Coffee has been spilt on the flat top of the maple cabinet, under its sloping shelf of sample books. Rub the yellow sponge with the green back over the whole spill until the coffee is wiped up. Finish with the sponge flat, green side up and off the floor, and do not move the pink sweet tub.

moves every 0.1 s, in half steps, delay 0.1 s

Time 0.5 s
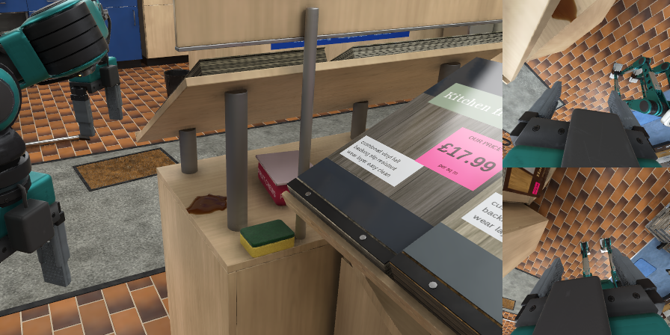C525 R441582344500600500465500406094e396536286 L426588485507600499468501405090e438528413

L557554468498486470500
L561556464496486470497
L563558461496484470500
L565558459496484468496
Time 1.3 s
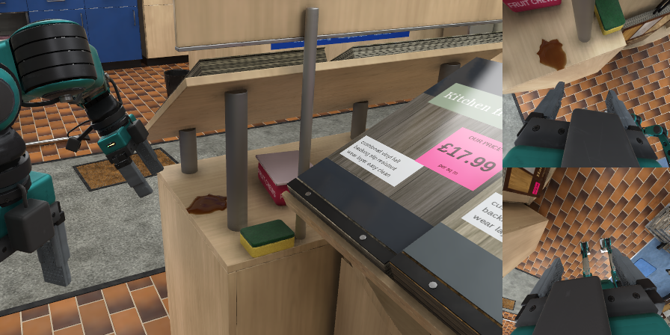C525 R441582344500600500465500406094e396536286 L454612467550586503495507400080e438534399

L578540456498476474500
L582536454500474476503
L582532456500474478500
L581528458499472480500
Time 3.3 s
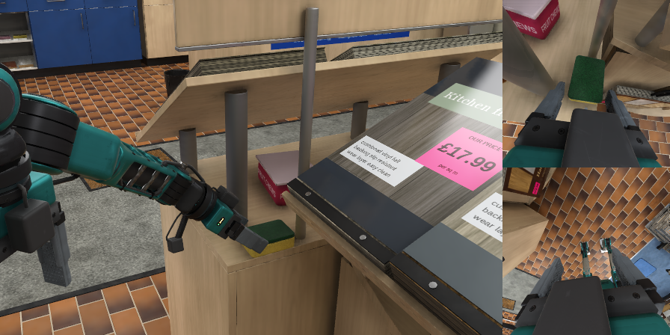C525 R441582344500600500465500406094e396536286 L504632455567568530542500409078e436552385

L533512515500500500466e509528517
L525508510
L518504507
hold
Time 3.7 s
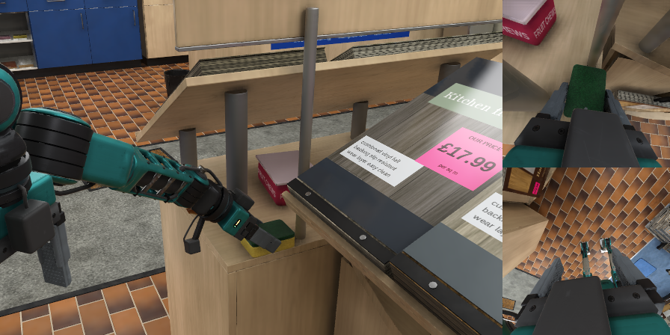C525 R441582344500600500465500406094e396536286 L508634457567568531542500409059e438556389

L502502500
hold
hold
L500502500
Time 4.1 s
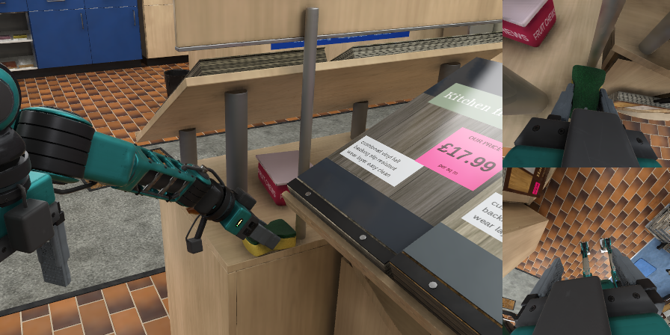C525 R441582344500600500465500406094e396536286 L509633457567568531542500409046e438556389

L494498498
L484494493
L467488485500502500500
L451482480500504500500
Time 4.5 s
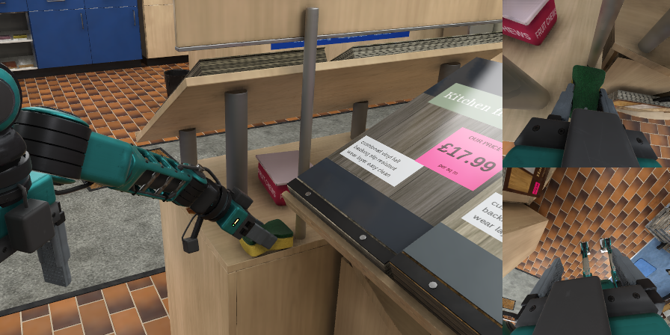C525 R441582344500600500465500406094e396536286 L505632455567568530541500409046e436555385

L438486475500508502500
L426492472498512504500
L422494476498516504500
L423492486498516502500
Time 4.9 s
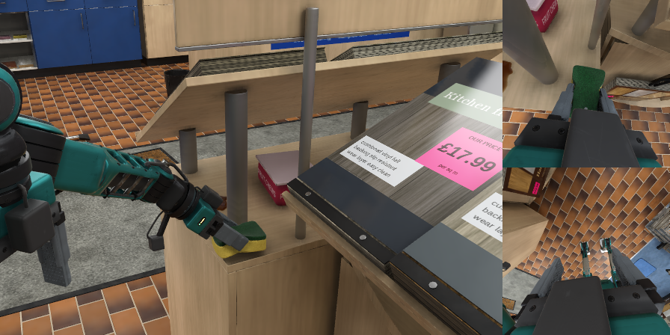C525 R441582344500600500465500406094e396536286 L489629450568570524533500406046e431554376

L431496509500512504500
L441500532500508504500
L452502557
L460502573498498502500
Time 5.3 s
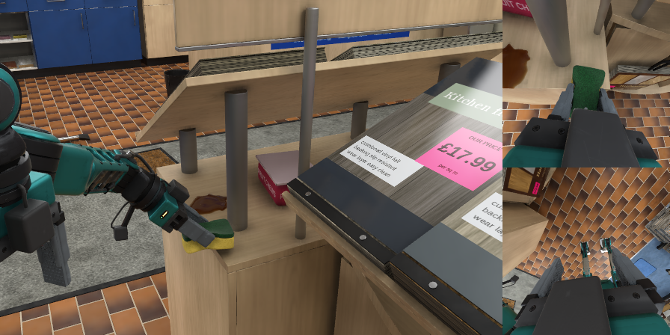C525 R441582344500600500465500406094e396536286 L475629456568571519527500404046e433557380

L468502580498488502500
L474506580500480500500
L488510573502480498500
L505512565502482496500
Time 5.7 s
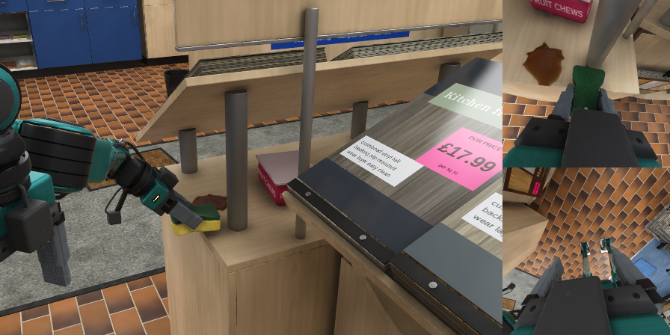C525 R441582344500600500465500406094e396536286 L470630473565571527538500408046e439560392

L511510545502486496500
L508508527502492498500
L505504512500496498500
hold
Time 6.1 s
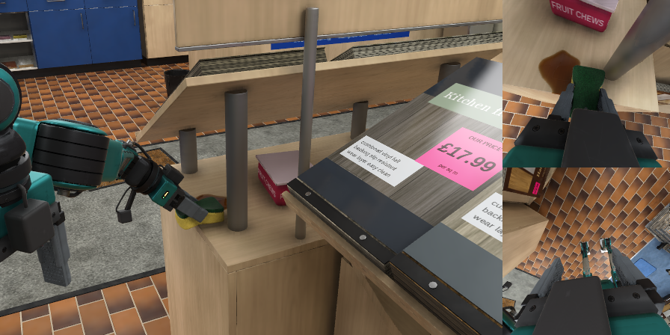C525 R441582344500600500465500406094e396536286 L472632480565569532545500410046e440562396

hold
hold
L504502504502500500500
L509506511
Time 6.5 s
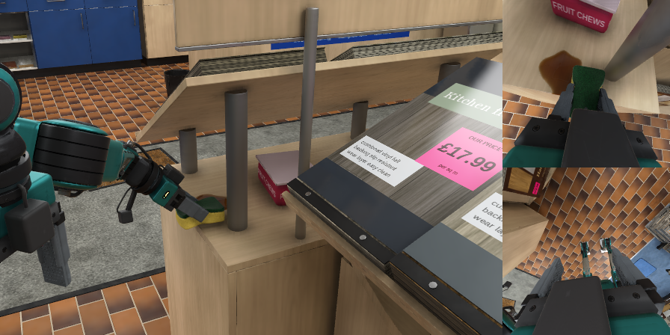C525 R441582344500600500465500406094e396536286 L472632481565569532545500411046e440563396

L512512521500498498500
L512514531500496496500
L501512542502494498500
L486508551502494500500
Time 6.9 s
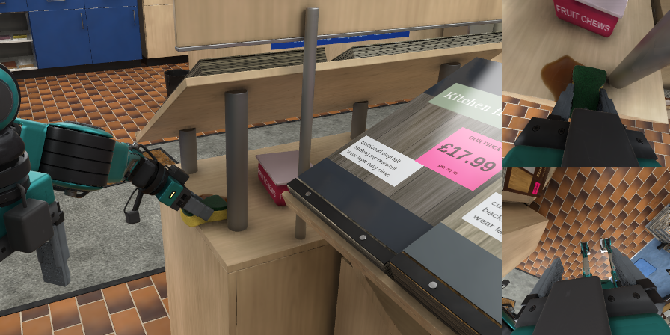C525 R441582344500600500465500406094e396536286 L474634488565567535547500412046e441565402

L480506557500494502500
L478506556500494502500
L478506556500494502500
L478506556500494502500
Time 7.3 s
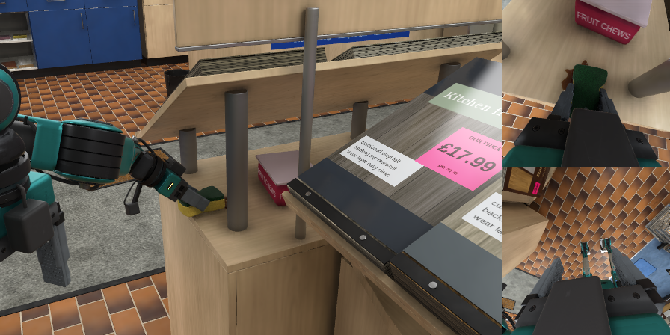C525 R441582344500600500465500406094e396536286 L470634498564568536550499413046e442567411

L476504558502494502500
L480504557502494502500
L499504546
L516504529
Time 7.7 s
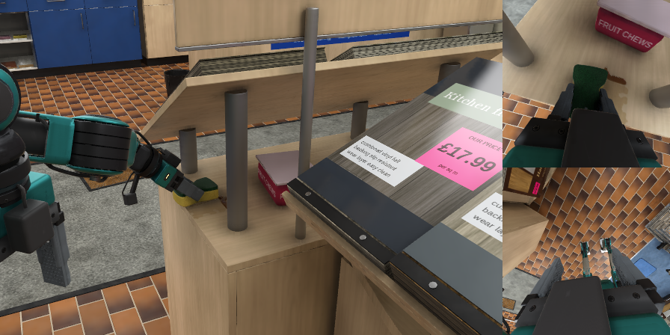C525 R441582344500600500465500406094e396536286 L468634509563568539553500415046e442568421

L526506502
L532506476500500500500
L535506457500502500500
L532506448500504500500
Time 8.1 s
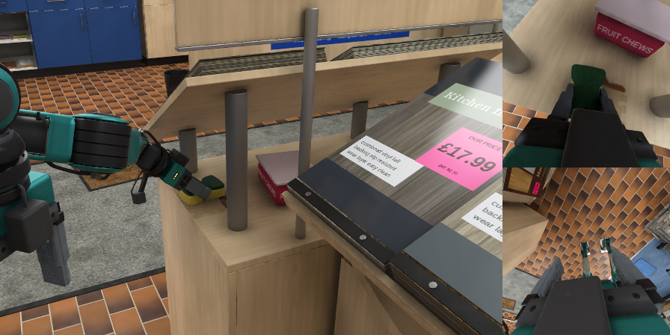C525 R441582344500600500465500406094e396536286 L473634506562568539553501415046e443567417

L530506444498504500500
L530506442498504500500
L530504442498506500500
L532504444
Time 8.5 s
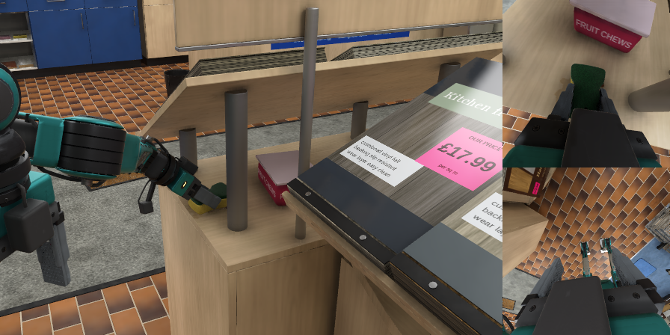C525 R441582344500600500465500406094e396536286 L480634494564567537550500414046e442565408

L535504462
L537504485
L527504510
L514504529498500500500
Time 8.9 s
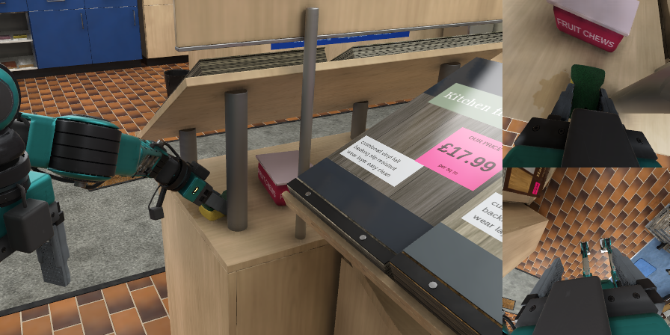C525 R441582344500600500465500406094e396536286 L486634492564568537550500413046e442564406

L497504544500496500500
L482504553500494502500
L476504558500494502500
L474504558500492500500
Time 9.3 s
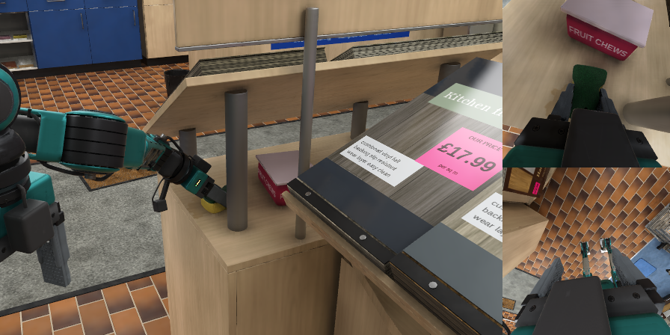C525 R441582344500600500465500406094e396536286 L483634502563568538553500415046e443565415

L474504554500492500500
L474504548500494502500
L469504544502494502500
L463502539
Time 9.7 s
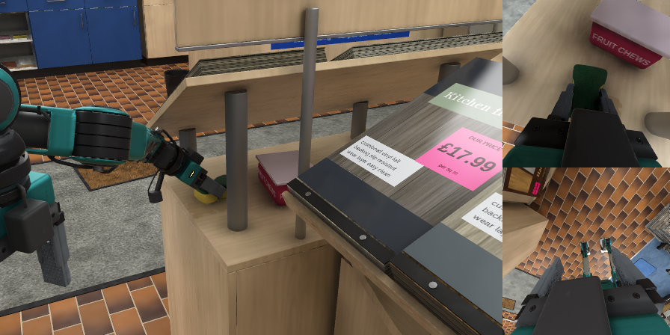C525 R441582344500600500465500406094e396536286 L477634513561568542557499418046e443566423

L457502533500496502500
L458502529500494502500
L466502522
L477502514
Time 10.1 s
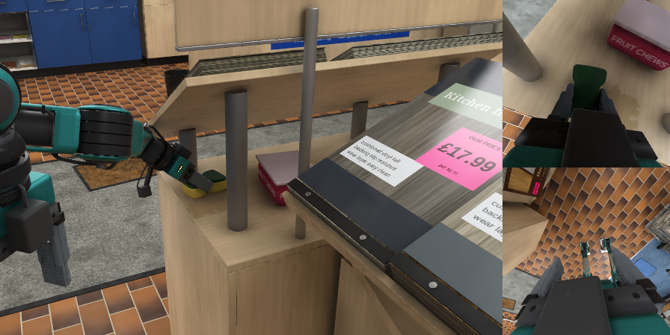C525 R441582344500600500465500406094e396536286 L470634519559568543559500419046e442567427

L487502509
hold
hold
hold
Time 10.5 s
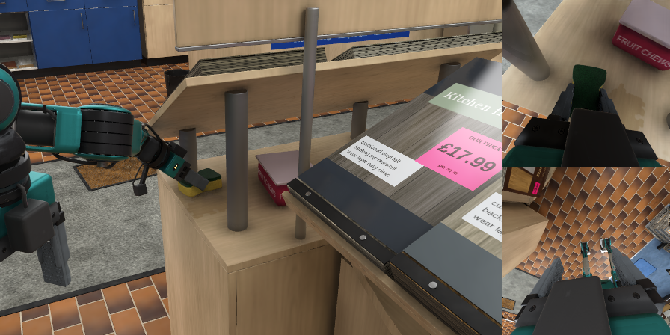C525 R441582344500600500465500406094e396536286 L469634519559568543559500419046e442567428

L498502500500498500532
hold
hold
hold
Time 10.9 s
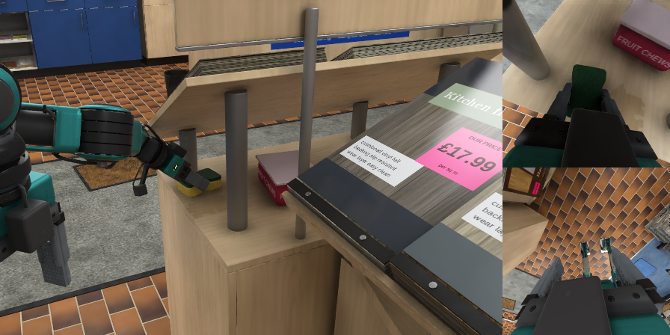C525 R441582344500600500465500406094e396536286 L469634519559568544560499420064e442567428

hold
L500500500
hold
hold
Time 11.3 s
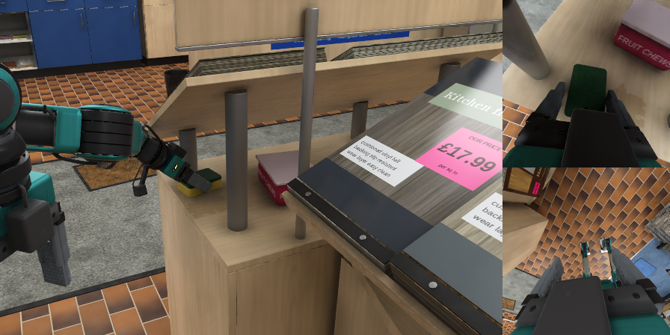C525 R441582344500600500465500406094e396536286 L469634519559568544560500420078e442567428

L496500498
L489500491
L475498480
L464496473
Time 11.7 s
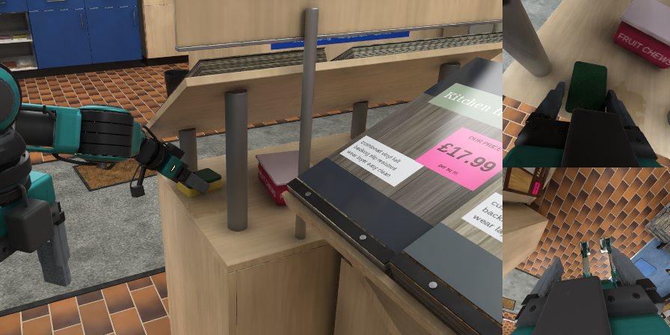C525 R441582344500600500465500406094e396536286 L466634517559568544560500420078e442567426

L454496467
L447494460
L443486458
L443480460e500500472
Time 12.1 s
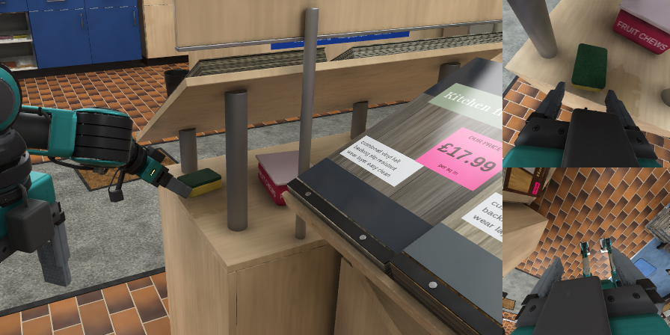C525 R441582344500600500465500406094e396536286 L454632509559568544560500420078e443566420

L441474457e500496474
L437470455
L445472460
L462478471
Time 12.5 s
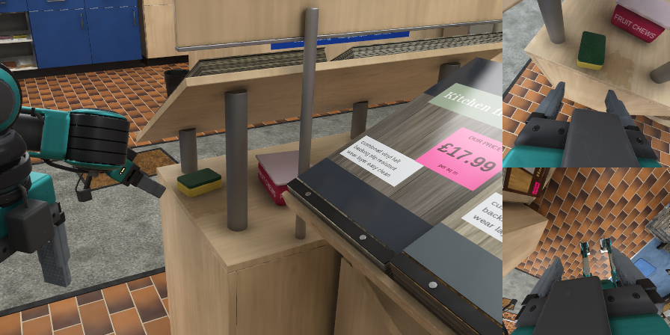C525 R441582344500600500465500406094e396536286 L441625499559568544560500420078e443564414

L479488484
L492496493
hold
L500500500
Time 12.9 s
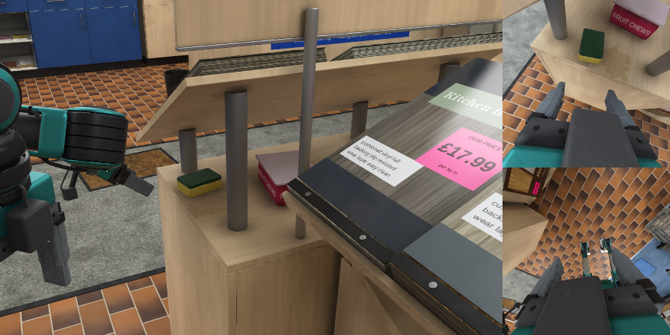C525 R441582344500600500465500406094e396536286 L438624497559568544560500420078e443563413

hold
hold
hold
hold
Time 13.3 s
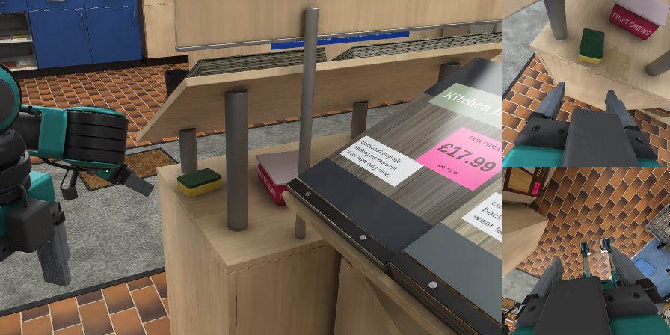C525 R441582344500600500465500406094e396536286 L438624497559568544560500420078e443563414

hold
hold
hold
hold
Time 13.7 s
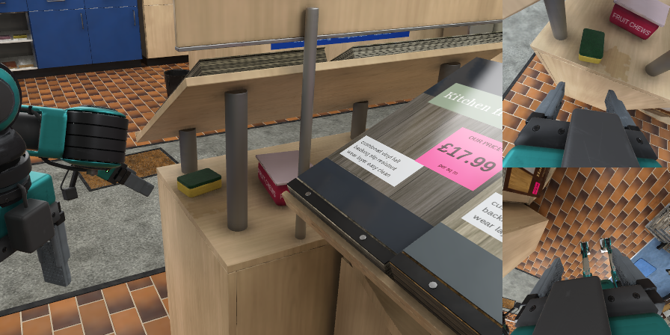C525 R441582344500600500465500406094e396536286 L438624497559568544560500420078e443563414

hold
hold
hold
hold
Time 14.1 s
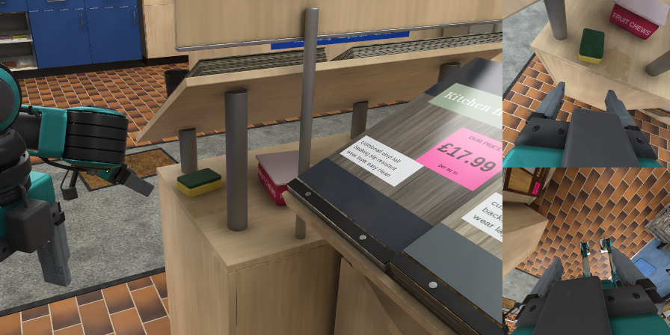C525 R441582344500600500465500406094e396536286 L438624497559568544560500420078e443563414

hold
hold
hold
hold
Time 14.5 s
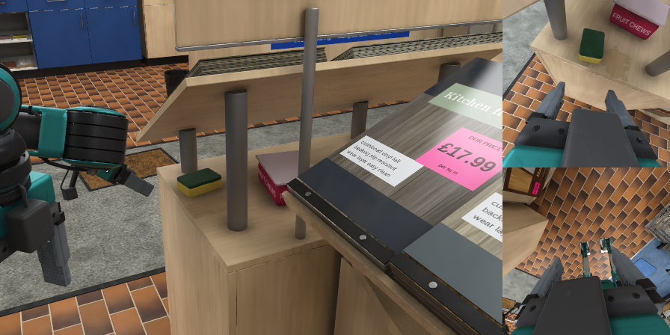C525 R441582344500600500465500406094e396536286 L438624497559568544560500420078e443563414

done
